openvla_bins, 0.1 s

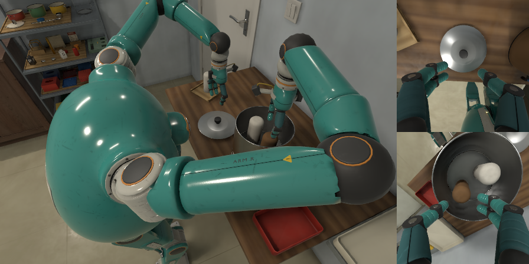R 226 -21 666, 3 68 74, 22 -72 66, 54, tips 0 -36 145, 12 35 146, -12 35 146. L 82 -148 944, 3 68 74, 38 67 -64, 55, tips 0 37 145, 12 -35 146, -12 -35 146. Base. Camera 770, -3 -68 -74

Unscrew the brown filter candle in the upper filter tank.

128 129 129 128 138 139 109 128 128 128 128 128 128 128 128 128 128 127 127 128 128 128 112 128 128 128 128 128 128 128 128 128 128 128 128
